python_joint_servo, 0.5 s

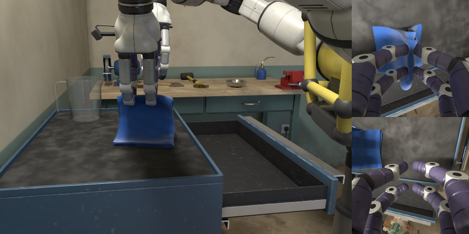R joints 124 36 -107 96 128 -80 126, 664 -166 1121, -4 28 -96, 32 -91 -28, 8, tips 29 -16 234, 29 17 235, -29 17 234, -29 -17 234. L joints 117 35 -99 104 -63 74 -14, 640 90 1079, 4 -30 -95, 14 -94 30, 4, tips 30 16 233, 29 -14 232, -29 -15 232, -29 15 232. Torso joints 565. Camera 404 945 1242, 16 -96 -24, -99 -16 0
right.servo_j([2.164, 0.635, -1.868, 1.668, 2.239, -1.389, 2.193])
right.gripper.move(0.008)
right.move_thumb(0.029, -0.016, 0.234)
right.move_index(0.029, 0.017, 0.235)
right.move_middle(-0.029, 0.017, 0.234)
right.move_ring(-0.029, -0.017, 0.234)
left.servo_j([2.037, 0.603, -1.725, 1.813, -1.099, 1.293, -0.245])
left.gripper.move(0.004)
left.move_thumb(0.030, 0.016, 0.233)
left.move_index(0.029, -0.014, 0.232)
left.move_middle(-0.029, -0.015, 0.232)
left.move_ring(-0.029, 0.015, 0.232)
torso.move(0.565)

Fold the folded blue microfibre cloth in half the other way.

right.move_index(0.029, 0.017, 0.234)
left.servo_j([1.994, 0.612, -1.616, 1.790, -1.058, 1.153, -0.246])
left.gripper.move(0.000)
left.move_thumb(0.030, -0.008, 0.221)
left.move_index(0.029, 0.021, 0.213)
left.move_middle(-0.029, 0.020, 0.214)
left.move_ring(-0.029, -0.020, 0.214)
